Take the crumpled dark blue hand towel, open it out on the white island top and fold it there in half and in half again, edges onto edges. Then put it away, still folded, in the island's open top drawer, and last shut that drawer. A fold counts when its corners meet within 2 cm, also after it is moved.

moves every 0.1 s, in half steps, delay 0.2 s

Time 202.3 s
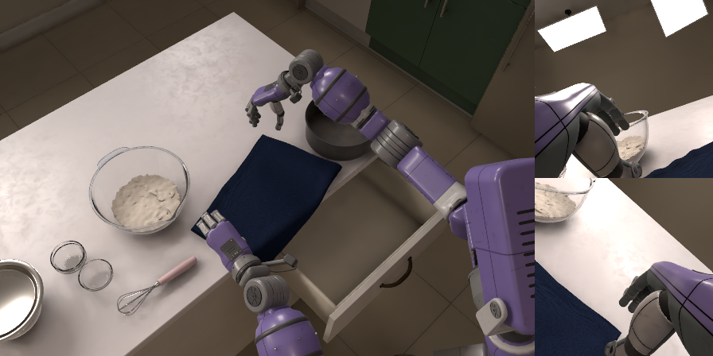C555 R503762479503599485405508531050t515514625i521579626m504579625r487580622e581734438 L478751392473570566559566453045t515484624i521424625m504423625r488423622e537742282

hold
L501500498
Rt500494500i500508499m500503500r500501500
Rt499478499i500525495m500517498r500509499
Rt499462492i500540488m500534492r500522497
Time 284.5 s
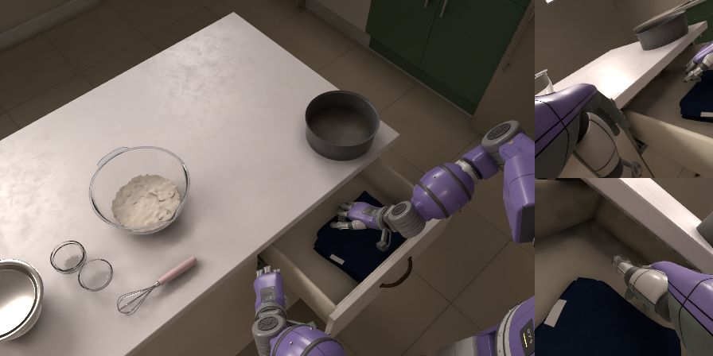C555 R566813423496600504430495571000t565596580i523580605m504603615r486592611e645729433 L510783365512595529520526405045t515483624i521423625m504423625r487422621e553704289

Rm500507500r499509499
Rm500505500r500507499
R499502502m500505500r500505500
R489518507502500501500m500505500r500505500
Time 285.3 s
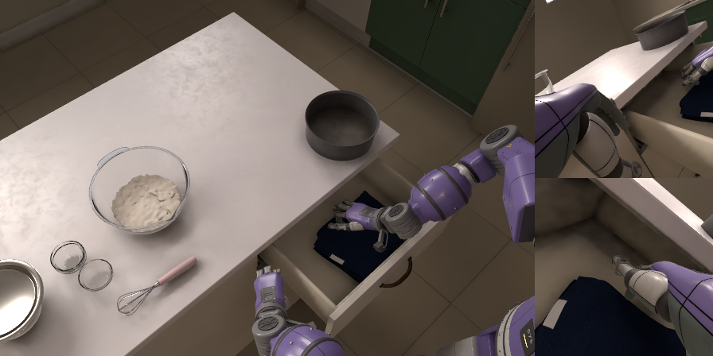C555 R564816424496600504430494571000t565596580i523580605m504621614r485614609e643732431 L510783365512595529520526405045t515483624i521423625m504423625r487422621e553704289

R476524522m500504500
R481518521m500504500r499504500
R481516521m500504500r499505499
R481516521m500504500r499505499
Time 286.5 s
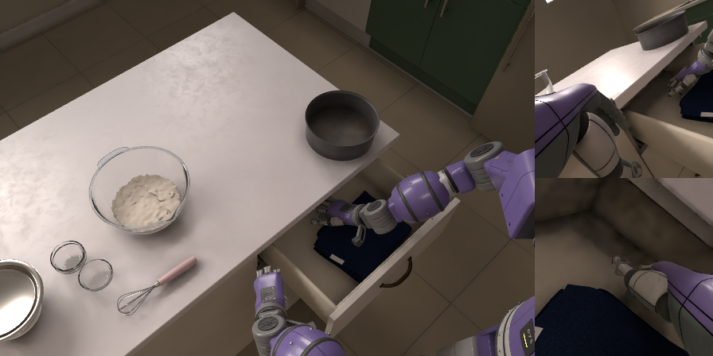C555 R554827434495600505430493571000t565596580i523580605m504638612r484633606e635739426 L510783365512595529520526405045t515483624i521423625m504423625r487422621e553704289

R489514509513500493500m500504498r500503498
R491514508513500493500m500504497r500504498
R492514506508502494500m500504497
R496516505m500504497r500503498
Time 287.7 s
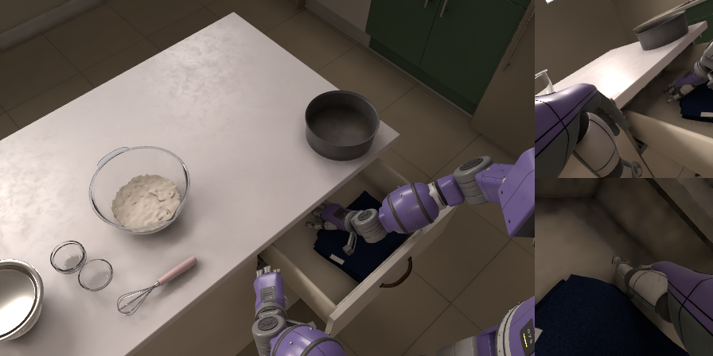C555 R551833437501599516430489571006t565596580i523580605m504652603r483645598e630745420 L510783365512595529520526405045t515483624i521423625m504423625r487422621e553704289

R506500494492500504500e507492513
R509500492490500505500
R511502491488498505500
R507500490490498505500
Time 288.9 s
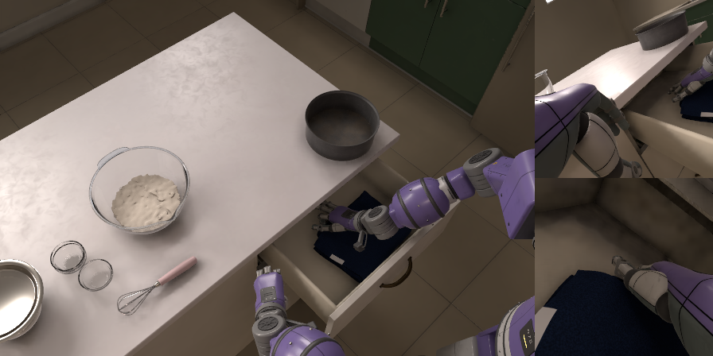C555 R555833431494600502430494571006t565596580i523580605m504653602r483645597e635742423 L510783365512595529520526405045t515483624i521423625m504423625r487422621e553704288

R504492493
R504492495
R505492497
R503494499
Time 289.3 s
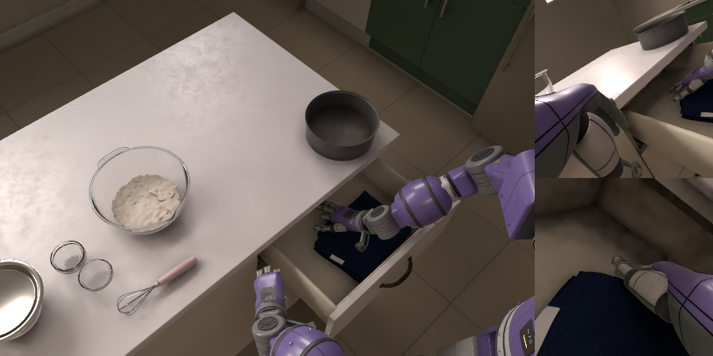C555 R556831430494600501430495571006t565596580i523580605m504653602r483645597e637741424 L510783365512595529519526405045t515483624i521423625m504423625r487422621e553704288

hold
hold
R503496497
R504492493497498501500
R507490492496498501500
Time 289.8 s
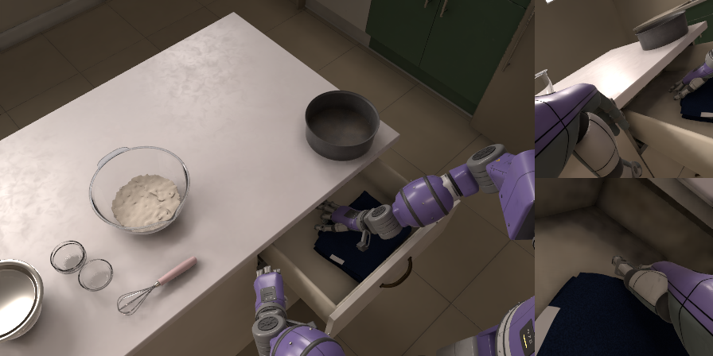C555 R557830430494600501430495571006t565596580i523580605m504653602r483645597e637740425 L510783365512595529520526405045t515483624i521423625m504423625r487422621e553704288

R507492492
R503492490496502499500
R501492490
R499492489496502501500
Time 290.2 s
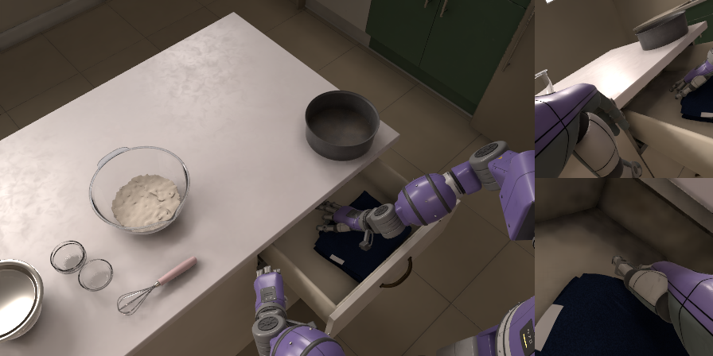C555 R558828428494600499429496571006t565596580i523580605m504653602r483645597e639738426 L510783365512595529520526405045t515483624i521423625m504423625r487422621e553704288

R498494487
R493496487498502499500
R492498487498502499500
R489498488500502500500
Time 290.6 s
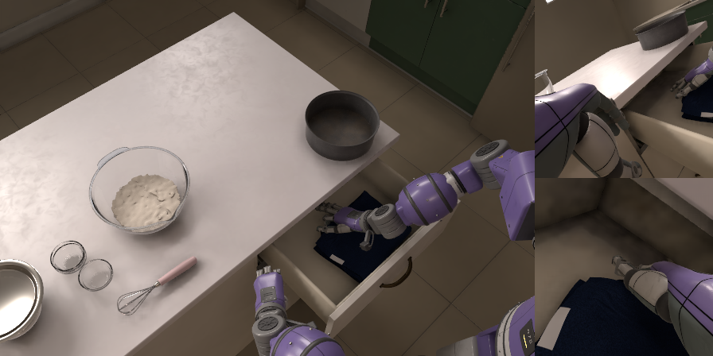C555 R558827426494600497430498572006t565596580i523580605m504653602r483645597e639738426 L510783365512595529520526405045t515483624i521423625m504423625r487422621e553704288

R489498488500502500500
R487500488500502500500
R488500486500502500500
R488500486500502500500
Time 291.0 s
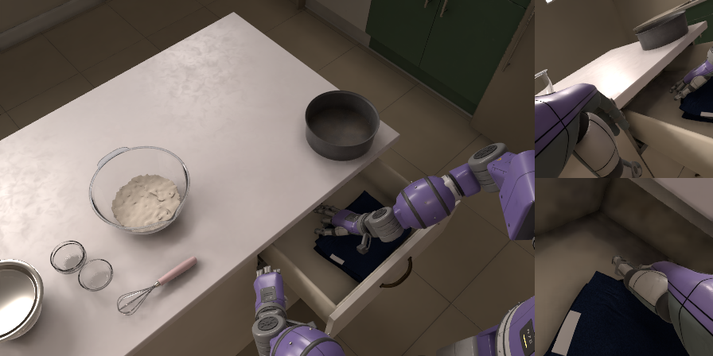C555 R556826424494600497432498573006t565596580i523580605m504653602r483645597e638740425 L510783365512595529520526405045t515483624i521423625m504423625r487422621e553704288

R487500488500502500500
R487502488500502500500
R489502488500502500500
R492500491
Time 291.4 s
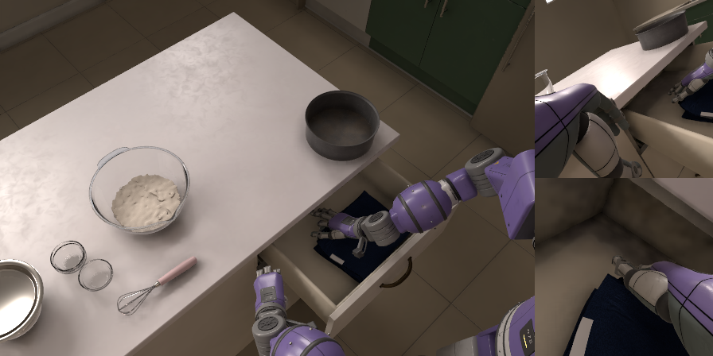C555 R553826421494600497433498574006t565596580i523580605m504653602r483645597e636742423 L510783365512595529520526405045t515483624i521423625m504423625r487422621e553704288

hold
hold
hold
R497500497
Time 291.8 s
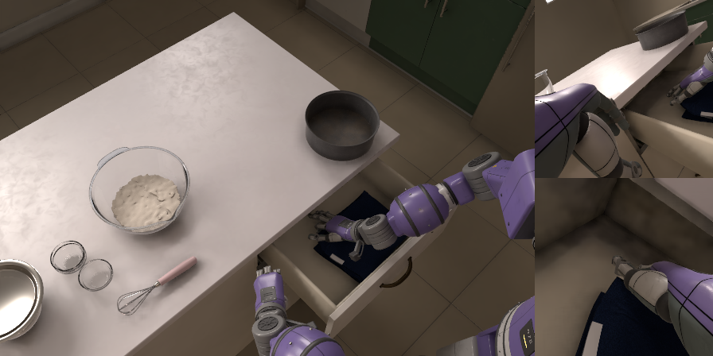C555 R551827419494600497433498575006t565596580i523580605m504653602r483645597e635743422 L510783365512595529520526405045t515483624i521423625m504423625r487422621e553704288

R494500492
R491502489
R490502491
R492500491
R492500491
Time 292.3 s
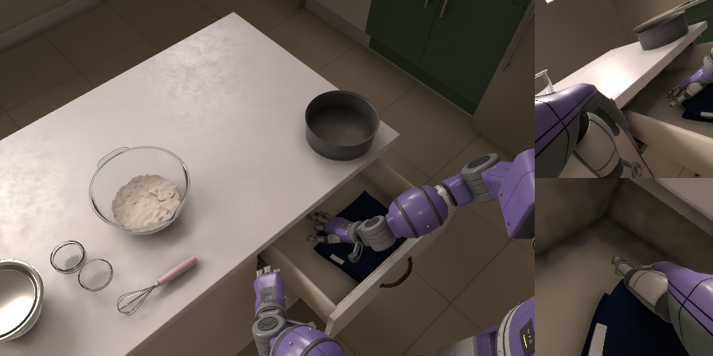C555 R550827418494600497433498574006t565596580i523580605m504653602r483645597e634744421 L510783365512595529520526405045t515483624i521423625m504423625r487422621e553704288

R491500489
R491500489
hold
hold
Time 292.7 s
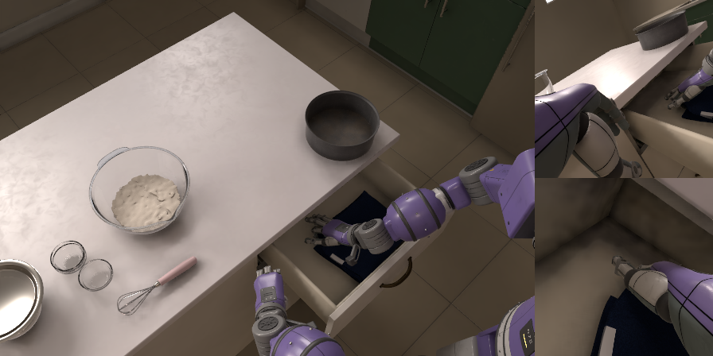C555 R548827416494600497433498574006t565596580i523580605m504653602r483645597e633745419 L510783365512595529520526405045t515483624i521423625m504423625r487422621e553704288

R500500500
hold
R498500499
R495502496
R492504493e489502496
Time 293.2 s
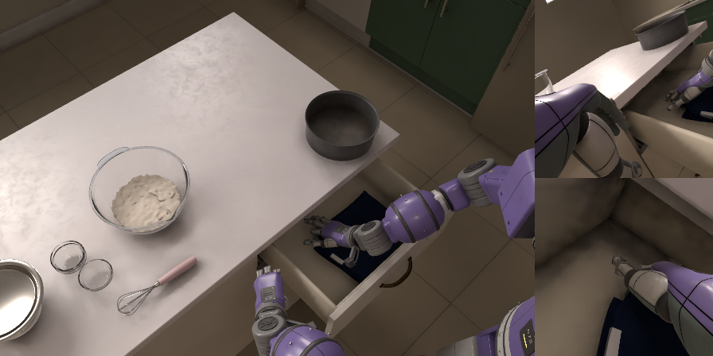C555 R548827415494600497433498574006t565596580i523580605m504653602r483645597e632746419 L510783365512595529520526405045t515483624i521423625m504423625r487422621e553704288

R490506493
R488504492
R488506492
R486502491
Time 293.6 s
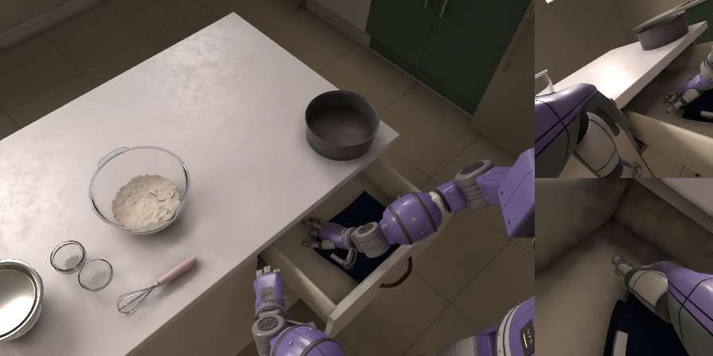C555 R546828414494600497433498575006t565596580i523580605m504653602r483645597e631746418 L510783365512595529520526405045t515483624i521423625m504423625r487422621e553704289

R486502491
R484502491
R484502491
R483502493
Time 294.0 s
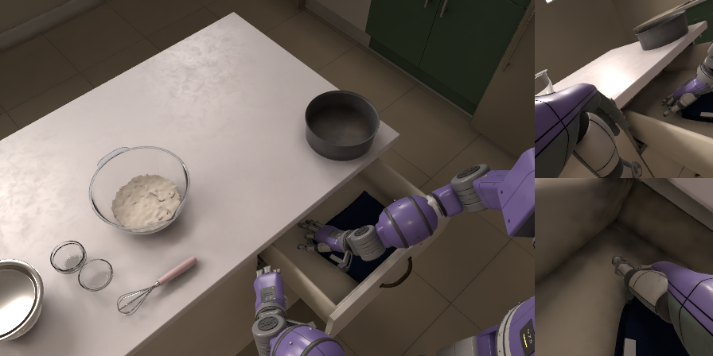C555 R543828412494600497433498575006t565596580i523580605m504653602r483645597e628748416 L510783365512595529520526405045t515483624i521423625m504423625r487422621e553704289

R491502495
hold
hold
hold
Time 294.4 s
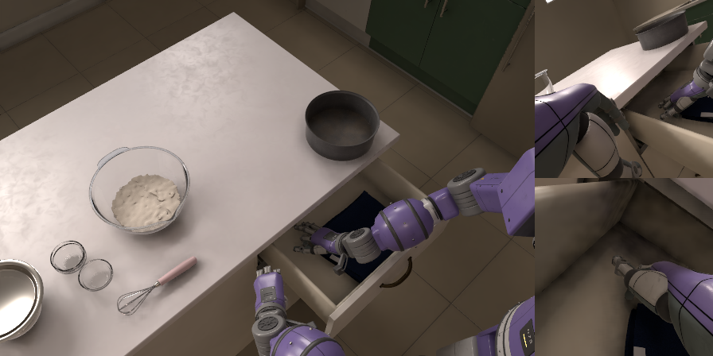C555 R541829410494600497433498574006t565596580i523580605m504653602r483645597e626749414 L510783365512595529520526405045t515483624i521423625m504423625r487422621e553704289

R491502516502500501500
R482506532
R477506541502498501500
R484506539503498499500
R495506542504498499500
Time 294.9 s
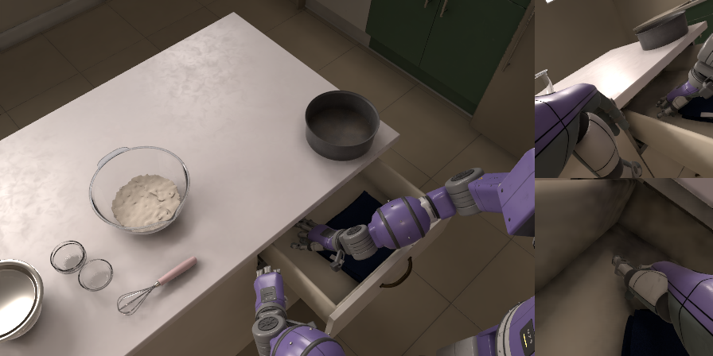C555 R538829415494600498433497574006t565596580i523580605m504653602r483645597e624748414 L510783365512595529520526405045t515483624i521423625m504423625r487422621e553704289

R508508542504498499500
R522506545504496501500
R532506546504496501500e521482526
R534506538e521482526
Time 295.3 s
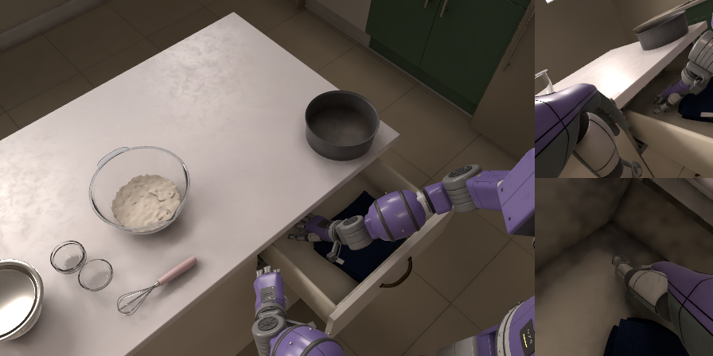C555 R538831423494600500432496573006t565596580i523580605m504653602r483645597e623747416 L510783365512595529520526405045t515483624i521423625m504423625r487422621e553704289

R533504534
R535506528
R533504529500498500500
R535504530
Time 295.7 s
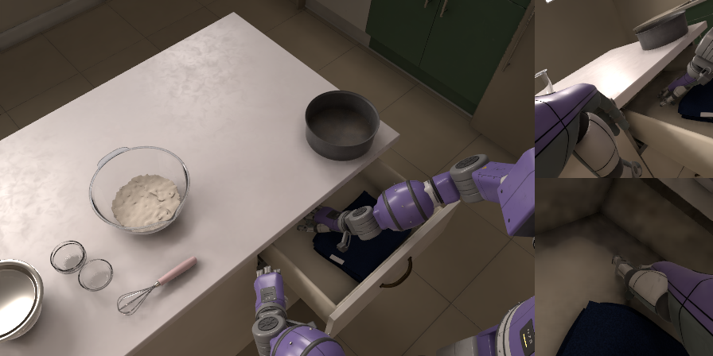C555 R545832431494600501431495572006t565596580i523580605m504653602r483645597e627744420 L510783365512595529519526405045t515483624i521423625m504423625r487422621e553704289

R533504529500498500500
R522502517
R508502507
hold
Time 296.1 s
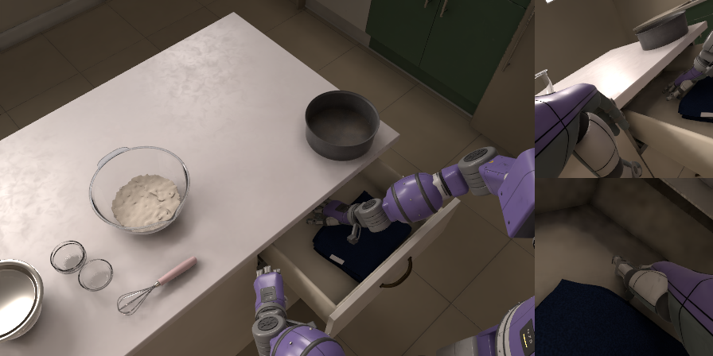C555 R552833437494600501430495571006t565596580i523580605m504653602r483645597e632741424 L510783365512595529520526405045t515483624i521423625m504423625r487422621e553704289

hold
R489500488
R480500477
R474502469499502497500
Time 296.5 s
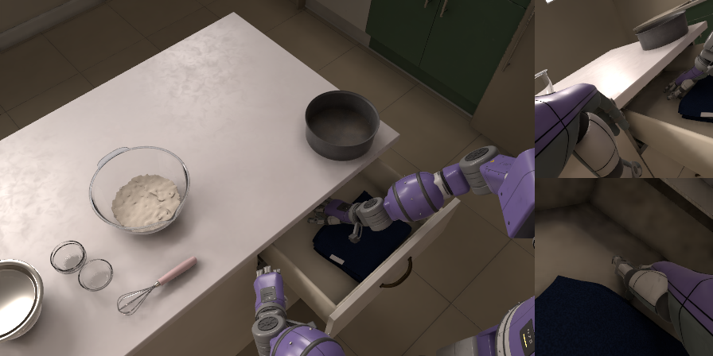C555 R552833437494600501430495571006t565596580i523580605m504653602r483645597e633741424 L510783365512595529520526405045t515483624i521423625m504423625r487422621e553704289

R476502471
R477502472
R481500475498502499500
R483500476498504499500
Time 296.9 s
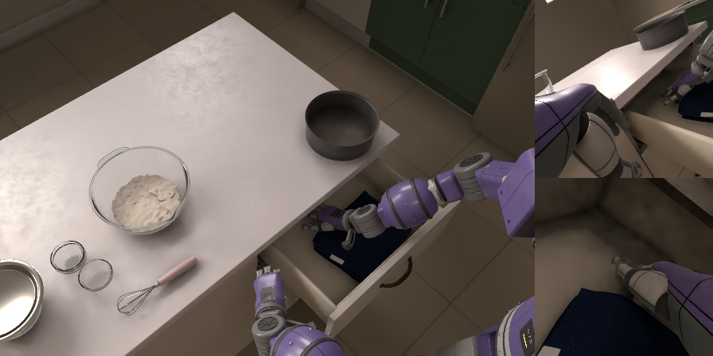C555 R547833431495600501430496572006t565596580i523580605m504653602r483645597e629743421 L510783365512595529520526405045t515483624i521423625m504423625r487422621e553704289

R484500476498504499500
R490500478499504497500
R495498482499504497500
R497498484
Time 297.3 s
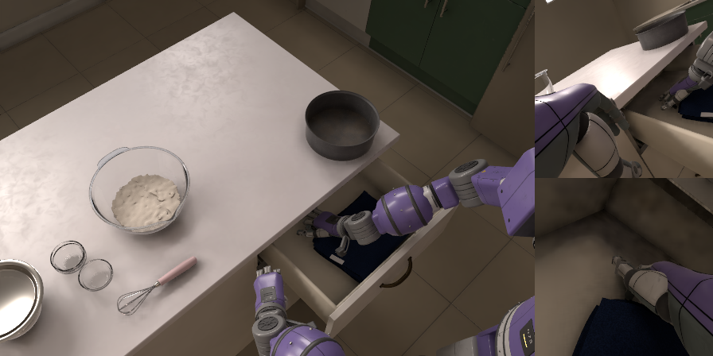C555 R544833426495600500432497573006t565596580i523580605m504653602r483645597e627746418 L510783365512595529520526405045t515483624i521423625m504423625r487422621e553704289

R499498489500502500500
R501500490
R503500490
R503498490
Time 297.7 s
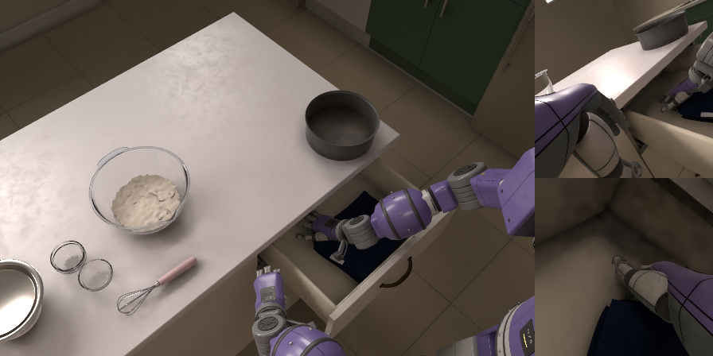C555 R543833423496600499433498575006t565596580i523580605m504653602r483645597e626747417 L510783365512595529520526405045t515483624i521423625m504423625r487422621e553704289

R504498493
R504498493
R504496493
R505496491
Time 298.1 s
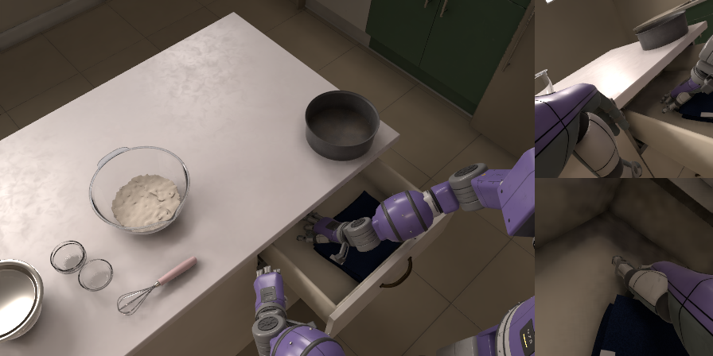C555 R544833422496600499433498575006t565596580i523580605m504653602r483645597e627747416 L510783365512595529520526405045t515483624i521423625m504423625r487422621e553704289

R504496493
R502496492e500496506
R502494492
hold
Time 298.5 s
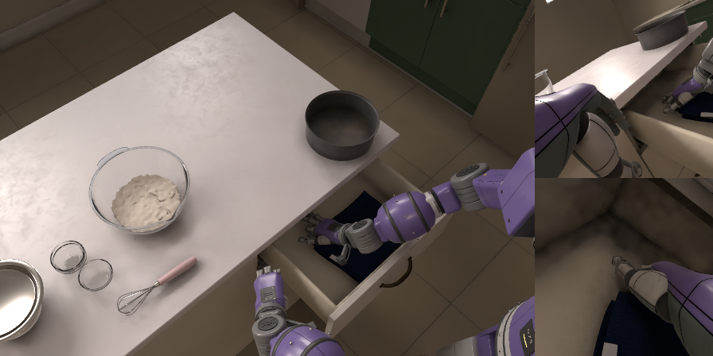C555 R545832420496600499434498575006t565596580i523580605m504653602r483645597e628747416 L510783365512595529520526405045t515483624i521423625m504423625r487422621e553704289

hold
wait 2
R501500498
R499498496
hold
